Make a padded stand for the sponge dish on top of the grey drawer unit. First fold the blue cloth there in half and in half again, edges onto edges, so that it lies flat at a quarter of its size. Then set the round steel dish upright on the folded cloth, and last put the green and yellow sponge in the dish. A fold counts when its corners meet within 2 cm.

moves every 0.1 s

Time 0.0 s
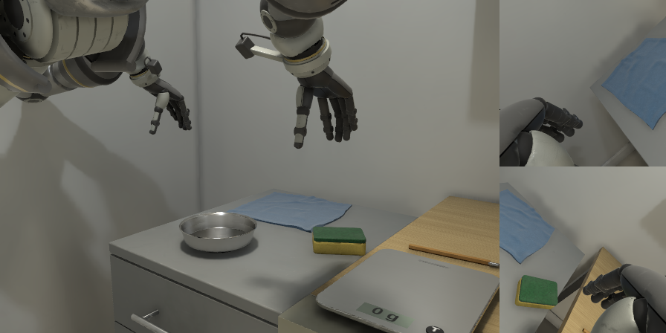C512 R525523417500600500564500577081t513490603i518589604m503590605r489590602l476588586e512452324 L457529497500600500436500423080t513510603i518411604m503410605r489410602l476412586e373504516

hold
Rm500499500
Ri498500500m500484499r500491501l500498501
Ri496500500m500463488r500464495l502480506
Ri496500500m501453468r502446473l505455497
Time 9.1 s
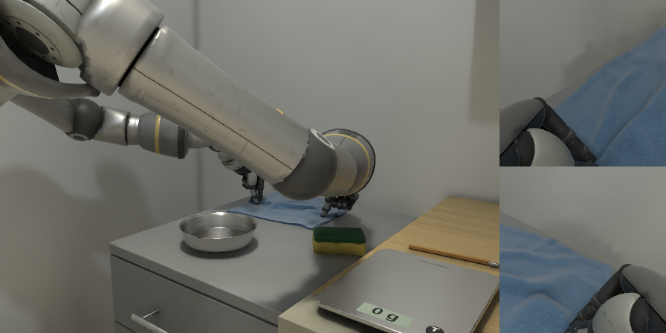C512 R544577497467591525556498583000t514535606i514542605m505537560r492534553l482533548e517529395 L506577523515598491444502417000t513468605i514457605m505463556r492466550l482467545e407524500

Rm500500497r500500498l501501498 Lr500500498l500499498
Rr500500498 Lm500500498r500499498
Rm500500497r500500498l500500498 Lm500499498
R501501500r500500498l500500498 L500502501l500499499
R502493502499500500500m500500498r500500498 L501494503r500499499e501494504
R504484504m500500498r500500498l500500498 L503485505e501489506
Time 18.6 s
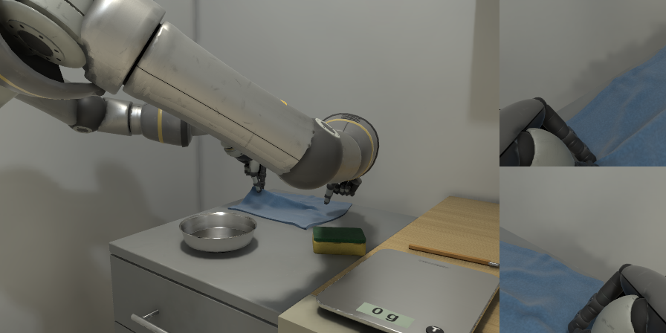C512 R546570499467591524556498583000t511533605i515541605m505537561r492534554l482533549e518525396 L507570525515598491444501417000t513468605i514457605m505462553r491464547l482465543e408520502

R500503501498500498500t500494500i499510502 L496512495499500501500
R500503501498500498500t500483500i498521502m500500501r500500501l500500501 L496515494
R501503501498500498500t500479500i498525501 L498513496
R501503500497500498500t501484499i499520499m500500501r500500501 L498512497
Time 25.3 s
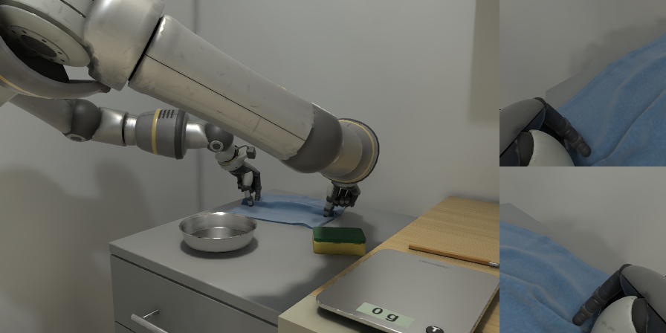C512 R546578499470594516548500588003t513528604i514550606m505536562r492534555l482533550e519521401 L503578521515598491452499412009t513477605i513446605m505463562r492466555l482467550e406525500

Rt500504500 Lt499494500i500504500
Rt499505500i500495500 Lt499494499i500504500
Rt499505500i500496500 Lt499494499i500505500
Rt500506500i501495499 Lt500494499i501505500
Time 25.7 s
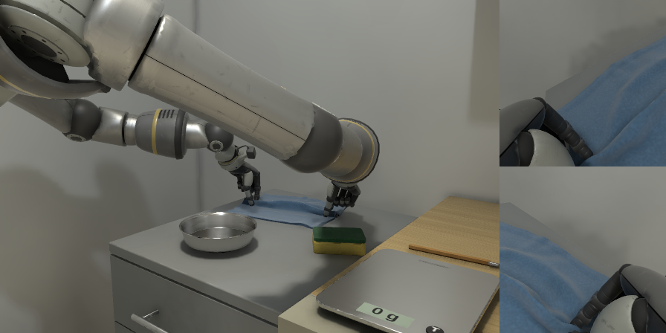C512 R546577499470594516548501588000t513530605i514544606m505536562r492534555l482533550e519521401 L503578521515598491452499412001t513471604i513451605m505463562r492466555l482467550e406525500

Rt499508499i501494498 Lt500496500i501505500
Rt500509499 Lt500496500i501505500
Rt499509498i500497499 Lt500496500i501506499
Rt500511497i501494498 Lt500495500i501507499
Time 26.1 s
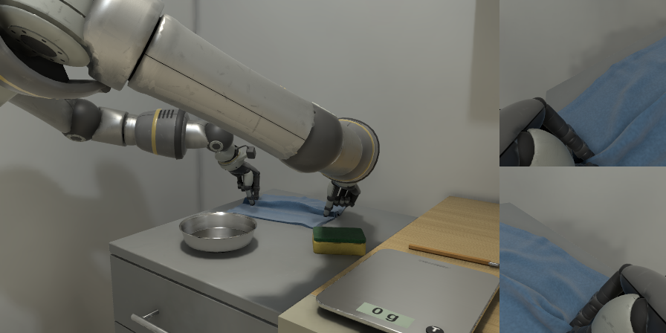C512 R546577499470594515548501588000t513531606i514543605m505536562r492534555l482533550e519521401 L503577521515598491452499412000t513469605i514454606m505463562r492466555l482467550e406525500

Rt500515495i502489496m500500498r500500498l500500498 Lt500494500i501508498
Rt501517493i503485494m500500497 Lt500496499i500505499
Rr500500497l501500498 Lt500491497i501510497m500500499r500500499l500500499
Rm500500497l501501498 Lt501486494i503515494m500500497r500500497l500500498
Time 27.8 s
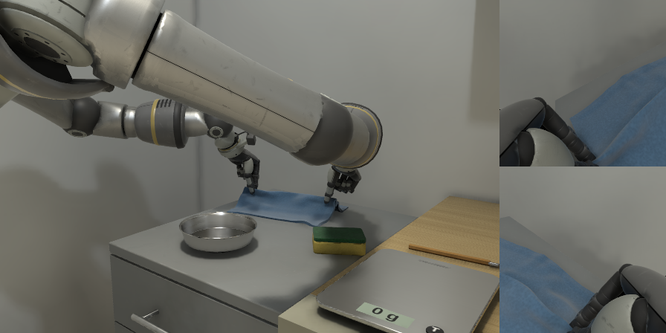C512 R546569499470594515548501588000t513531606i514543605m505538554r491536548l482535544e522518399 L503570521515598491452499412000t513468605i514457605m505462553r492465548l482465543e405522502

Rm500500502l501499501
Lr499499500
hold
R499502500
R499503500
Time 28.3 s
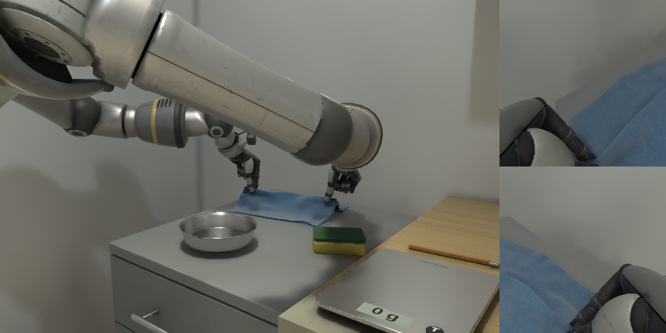C512 R546569499470594515548501588000t513532606i514543605m505538556r491535550l482534545e522518399 L503570521515598491452499412000t513468605i514457605m505462553r491464547l482465542e405522502

hold
hold
hold
R502491503 L501491503
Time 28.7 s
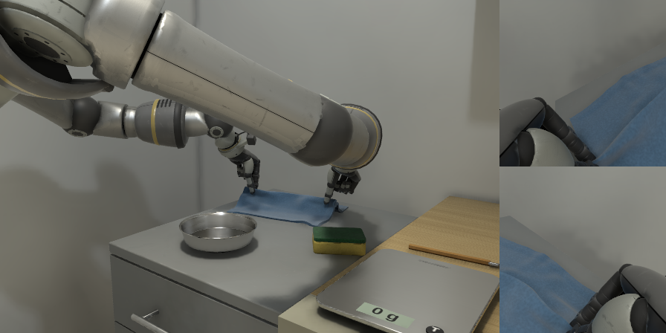C512 R546570499470594515548501588000t513532606i514543605m505538556r491535550l482534545e522518399 L503570521515598491452499412000t513468605i514457605m505462553r491464547l482465542e405522502

R504480507501500500500 L504480507
R505469511502500499500 L506469511501500499500e504483507
R506464512502500499500 L506465512502501499500e505480508
R508461513 L507461513502500499500e506480507
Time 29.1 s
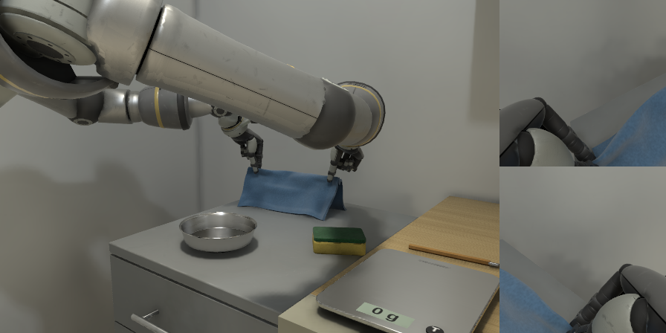C512 R548558503471594517548499588000t513532606i514543605m505538556r491535550l482534545e523513401 L505558526516598492452501412000t513468605i514457605m505462553r491464547l482465542e407516505

R507464512502500499500 L506465512502500499500e506483505
R502482504505500497500 L502482503505500498500e499494503
R496503494508500495500 L497502494509500496500e490507501
R492520484510500495500i501491497 L492520485510500495500
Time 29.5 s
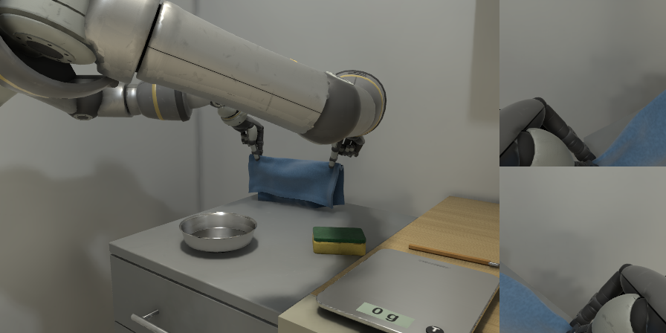C512 R549550505475594524548491587000t513532606i514543605m505538556r491535550l482534545e525511400 L506550527519598500452510413000t513468605i514457605m505462553r491464547l482465542e406513506

R490526480511500495500 L490526480510500494500
R487528476510500495500 L487528475510500494500
R486526474510500495500 L486526473510500494500
R485525473509500495500 L485525474509500495500e485520493
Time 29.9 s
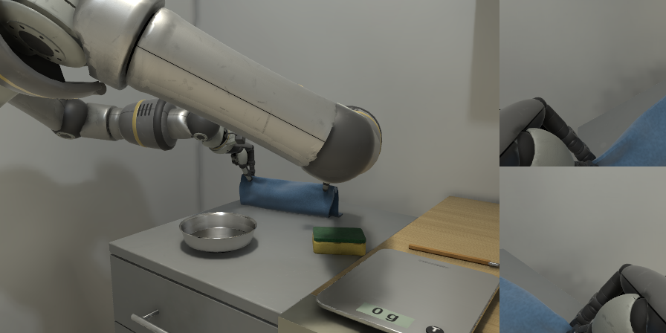C512 R544562494483590540546472584000t513532606i514543605m505538556r491535550l482534545e525520383 L500562516529594516454529416000t513468605i514457605m505462553r491464547l482465542e399524504

R485524474508500496500 L485524473508500496500
R487521477507499497500 L487521476507500497500
R489518479506499497500 L489519480505500497500
R490516481505500498500 L490516483504500497500
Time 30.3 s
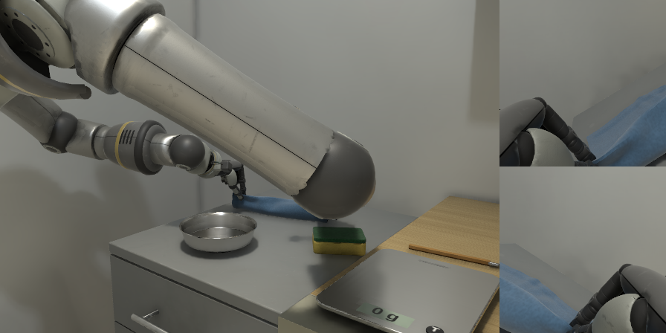C512 R538570484488587548544461581000t513532606i514543605m505538556r491535550l482534545e521526370 L495570507534591525456539419000t513468605i514457605m505462553r491464547l482465542e394531500

R490516483504500498500 L490516483504500498500
R492513485503500498500 L492514485504500499500e496508494
R494511488503500499500 L494511487503500499500e498506495
R496507493 L496506493e498504497
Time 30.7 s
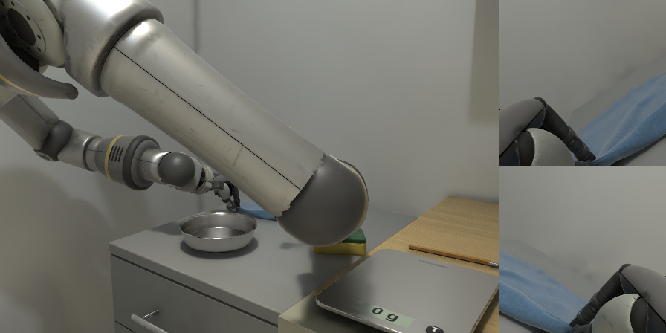C512 R535575479489584553543456579000t513532606i514543605m505538556r491535550l482534545e517531363 L492575501536589529457544421000t513468605i514457605m505462553r491464547l482465542e392535497

L498503497e499502499
hold
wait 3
R500500500
R501499500 L501499501
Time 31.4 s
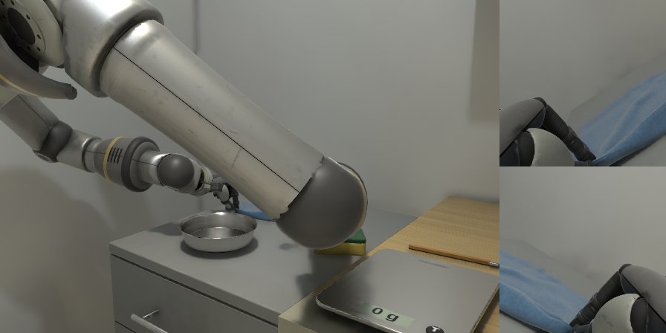C512 R535576478489584553543456579000t513532606i514543605m505538556r491535550l482534545e517532362 L492576501536589529456544421000t513468605i514457605m505462553r491464547l482465542e391536497

hold
R500500500 L500500500
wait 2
Rt500510497i501494498m500499501r500499501l500500501 Lt501486495i502512495m500500501l500500501
Rt500502498i500501500m500499503r500499502l500500502 Lt500495498i500502499m500501504r500500502l501502502
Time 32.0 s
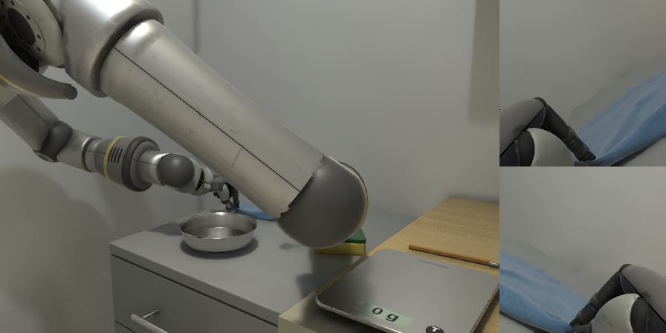C512 R535575478489584553543456579000t513532606i514543605m505537556r491535550l482534545e517532362 L492576501536589529456544421000t513468605i514457606m505462553r491464547l481465543e391536497

Rt500493498i499510500m500499505r500499504l500499503 Lt500506499i499491500m500499506r501503505l501503504
Rt500490498i499514500m500500505r500500503 Lt500510499i499487499m500501508r501501504l501502506
Rt500490499i499513499m500500504r500501503 Lt500512499i499486499m500501506r500501503
Rt500494500i499508500r500500502l500500501 Lt500507500i499492500r500500502
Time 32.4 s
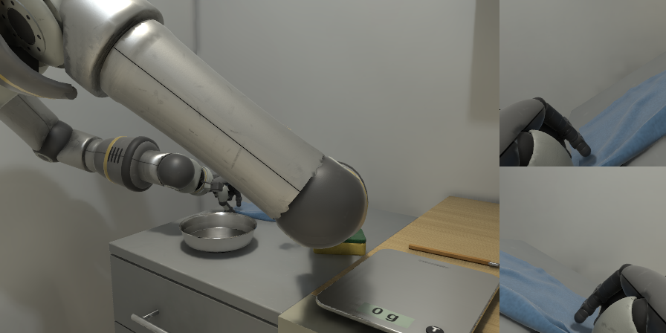C512 R535575478489584553543456579011t513523604i513556605m505536562r492535554l482533548e517532362 L492576501536589529456544421010t513477604i513444605m505463562r492466552l482467549e391536497

Ri500502500l500500501
Rl500500501 Lr500500502l500500501
Rr500499501l500500501 Lt500499500i500501500l500500501
Lr500500502
hold
Rl501500501
hold
L501494501t500504500i500496500
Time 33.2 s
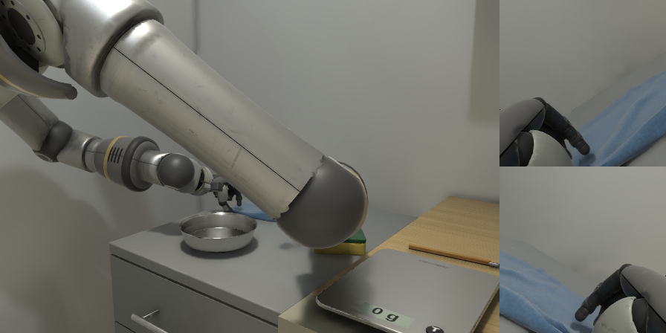C512 R535575478489584553543456579012t513522605i513557605m505536563r492533556l482533550e517532362 L492576501536589529457544421011t513478604i513443605m505464562r492466555l482467550e391536497

L502485502t500506500i500495500
L504483505500502501500i500495500
L507490509500507503500
L508496511500512506500
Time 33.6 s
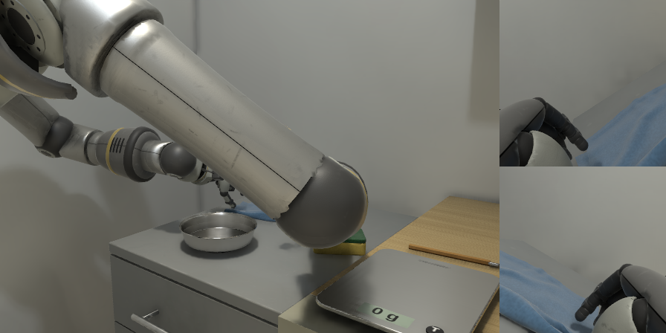C512 R535575478489584553543456579012t513522605i513557605m505536563r492533556l482533550e517532362 L493570502535589528454543422019t513483604i513438605m505464562r492466555l482467550e392533500

L506499509500514507500e498482514
L506500508500515508500
L506501508500516509500
L507501508500516508500
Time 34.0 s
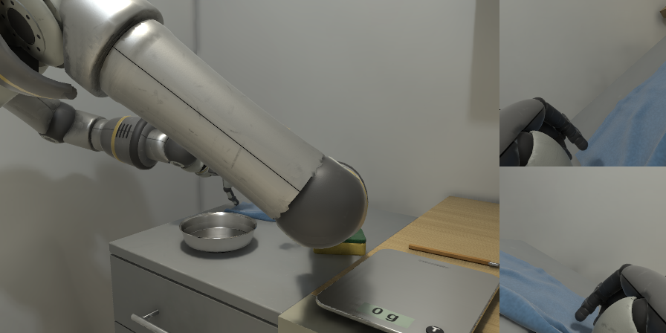C512 R535575478489584553543456579012t513522605i513557605m505536563r492533556l482533550e517532362 L496570507529593521431536437020t513484604i513438605m505464562r492466555l482467550e391525505

L508501510500516508500
L509502510500516508500
L509502511500516508500
L509503510500516509500e512474509
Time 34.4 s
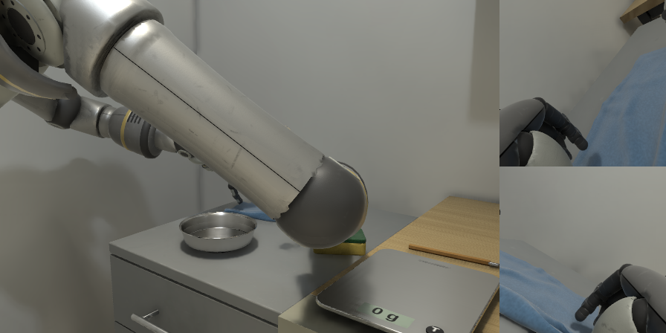C512 R535575478489584553543456579012t513522605i513557605m505536563r492533556l482533550e517532362 L499571510523596515416528453020t513484604i513438605m505464562r492466555l482467550e394518509

L509502511500516509500
L509502511499516508500
L509502511499516508500
L509502510500516508500
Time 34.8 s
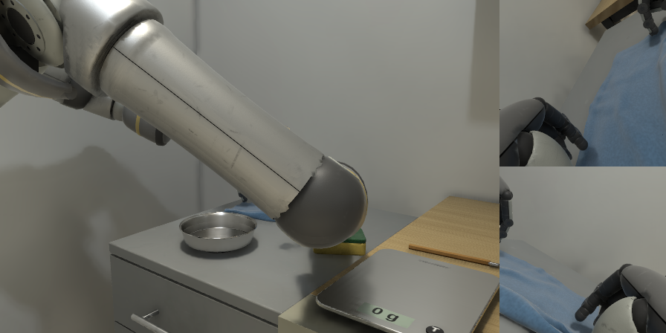C512 R535576478489584552543456579012t513522605i513557605m505536563r492533556l482533550e517532362 L503573515513599510404515478020t513484604i513438605m505464562r492466555l482467550e401506511

L509502510500516509500
L508502511500515508500
L508501510500513507500
L506502507500511506500
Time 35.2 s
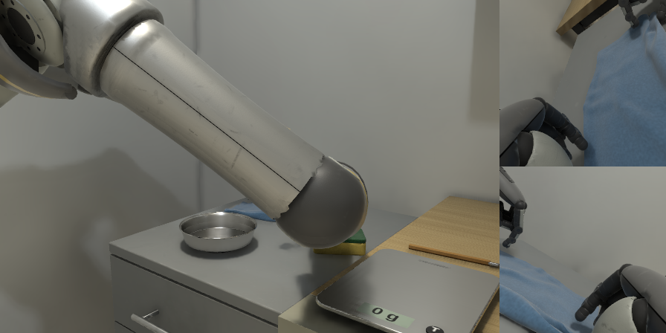C512 R535575478489584553543456579012t513522605i513557605m505536563r492533556l482533550e517532362 L506573520504599509400504497020t513484604i513438605m505464562r492466555l482467550e411499509

L505501504500509504500e512504493
L503501502500506502500e508502496
L501500501500502501500
hold
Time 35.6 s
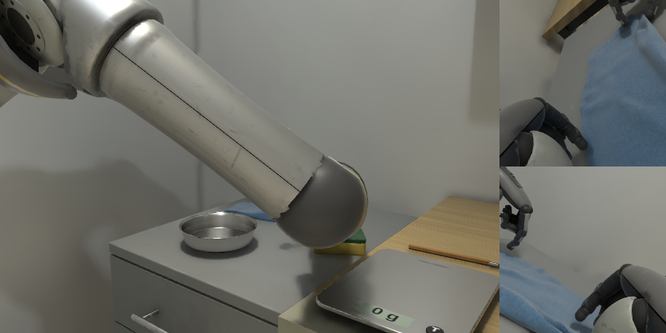C512 R535576478489584552543456579012t513522605i513557605m505536563r492533556l482533550e517532362 L508574521500600509400499508020t513484604i513438605m505464562r492466555l482467550e415500507

hold
hold
hold
L500505500
L501510500
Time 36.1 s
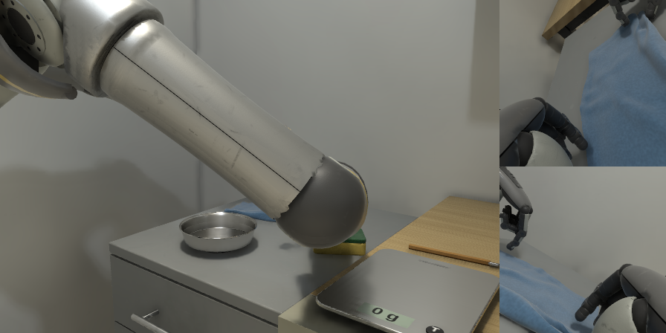C512 R535575478489584553543456579012t513522605i513557605m505536563r492533556l482533550e517532362 L508574521500600509400499508020t513484604i513438605m505464562r492466555l482467550e415501507

L502512500
L502509500
L500505500
L499503500
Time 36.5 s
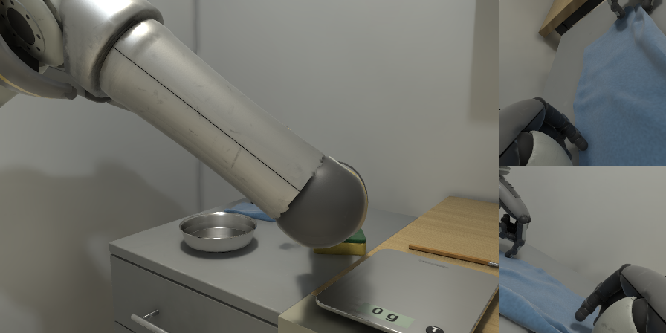C512 R535575478489584553543456579012t513522605i513557605m505536563r492533556l482533550e517532362 L509578521500600509400499508020t513484604i513438605m505464562r492466555l482467550e416504506

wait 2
Lt500498500i500500501
Lt500495500i500504500
hold
Lt500496500i500505500
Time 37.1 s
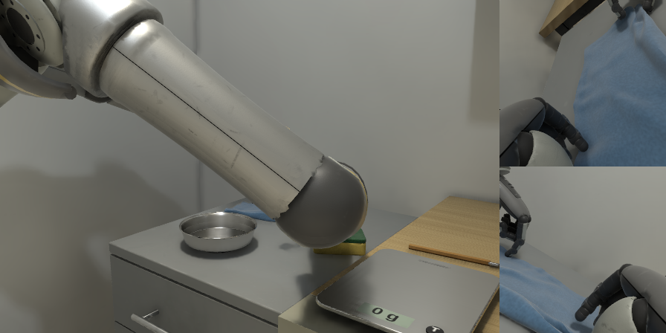C512 R535576478489584552543456579012t513522605i513557605m505536563r492533556l482533550e517532362 L509578521500600509400500508016t513480604i512440605m505464562r492466555l482467550e416504506

Lt500496500i500505500
hold
Lt500496500i501506500
Lt500496500
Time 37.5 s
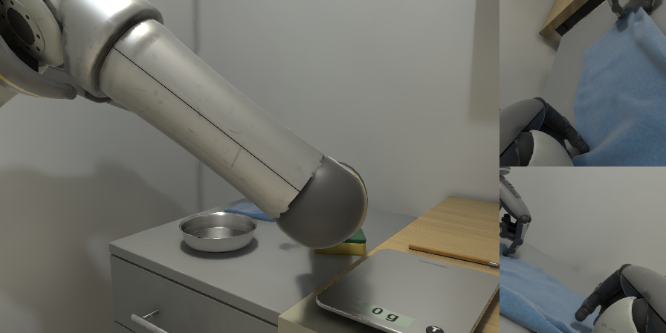C512 R535575478489584553543456579012t513522605i513557605m505536563r492533556l482533550e517532362 L509578521500600509400500508011t512477604i512443605m506464562r492466555l482467550e416504506

Li501506500
Lt500497500i501506500
Lt500496500i501506500
Lt500496500i501506500
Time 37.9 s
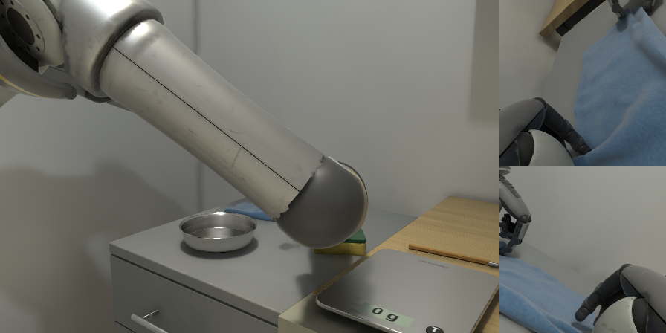C512 R535575478489584553543456579012t513522605i513557605m505536563r492533556l482533550e517532362 L509577521500600509400500508004t513474604i513448606m505464562r492466555l482467550e416504506

Lt500496500i501506500
Lt500496500i501507499
Lt500496500i501507499
Lt500496500i501506499
